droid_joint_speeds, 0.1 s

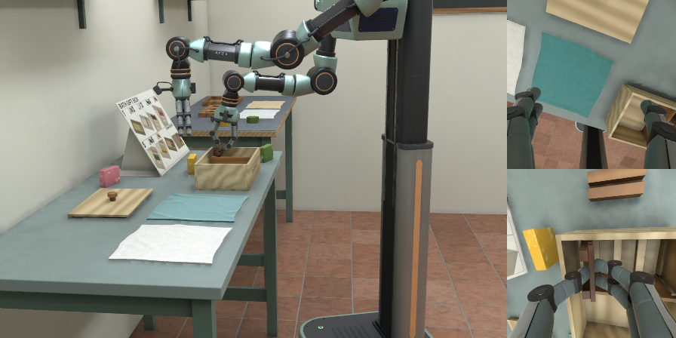R joints 1 2 96 -1 -86 -163, 471 -265 104, 19 -6 -98, -94 29 -19, 2, tips 0 -9 145, 12 10 146, -12 10 146. L joints 46 -20 49 -14 -97 103, 619 52 232, 0 0 -100, 0 -100 0, 126, tips 0 75 145, 12 -74 147, -12 -74 147. Torso joints 915. Base. Camera 698 1939 563, -15 -96 -24, -99 16 -2

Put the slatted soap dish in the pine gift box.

[0.02, 0.03, -0.07, 0.03, 0.05, 0.00, 1.00, 0.000, 0.000, 0.000, 0.000, 0.000, 0.000, 0.000, 0.000, 0.000, 0.01, 0.00, -0.01, 0.01, 0.00, 0.00, 0.00, 0.000, 0.000, 0.000, 0.000, 0.000, 0.000, 0.000, 0.000, 0.000, 0.000, 0.000, 0.000, 0.00]
